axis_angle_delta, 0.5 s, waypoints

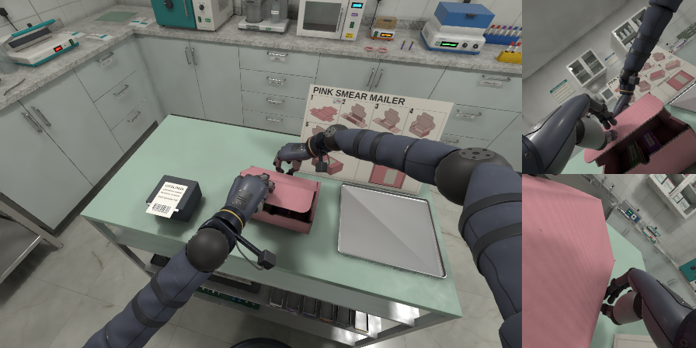R 650 -78 921, 5 13 -99, 31 94 14, 4, tips 15 37 124, 24 56 126, 6 56 125, -10 40 66, -21 39 60. L 479 -12 1040, 59 -30 -75, -67 33 -66, 5, tips 15 -37 125, 24 -57 125, 7 -57 125, -10 -40 66, -22 -39 60. Base. Head 0 49. Camera 128 0 1516, 66 0 -75, 0 -100 0

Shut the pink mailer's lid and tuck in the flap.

right position: -0.2 0.0 0.0; thumb: 0.0 0.0 0.0; index: 0.0 0.1 -0.1; middle: 0.0 0.0 0.0; ring: -0.1 0.0 0.0; little: 0.0 0.0 0.0
left position: 0.5 -0.5 -2.5; rotation: -0.33 -0.93 0.18 0.2; gripper: 0.5; thumb: 0.0 0.2 0.1; middle: 0.0 -0.1 0.1; ring: 0.0 0.0 0.0; little: 0.0 0.0 0.0
base: 0.0 0.0 0.0
head: 0.8 -1.0
